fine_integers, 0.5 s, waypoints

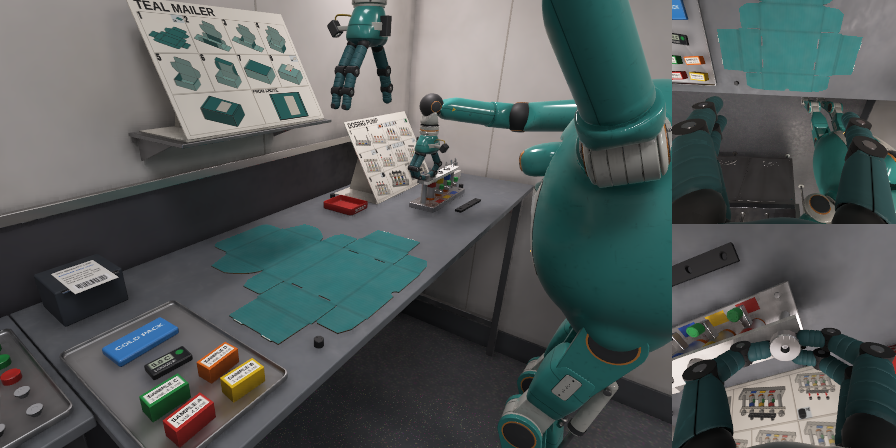R 525 -168 100, 1 -1 -100, 29 96 -1, 19, tips 0 -19 129, 12 20 129, -12 15 130. L 396 378 398, 0 1 -100, 0 -100 -1, 126, tips 0 75 145, 12 -74 147, -12 -74 147. Base. Camera -34 1007 461, 57 -72 -38, -78 -62 0
52460,-16798,9966,4664,30971,-184,1907,0,-1905,12891,1151,1970,12863,-1152,1455,13021,39635,37765,39767,-31360,-12,-78,12610,0,7515,14544,1152,-7408,14653,-1151,-7408,14653,0,0,0

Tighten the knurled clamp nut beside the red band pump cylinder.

52211,-16485,12166,4158,31042,-179,3682,0,-2994,12939,1152,2858,12984,-1152,2869,13037,39553,37759,39760,-31379,-14,-124,12610,0,7515,14544,1152,-7408,14653,-1151,-7408,14653,82,47,-7
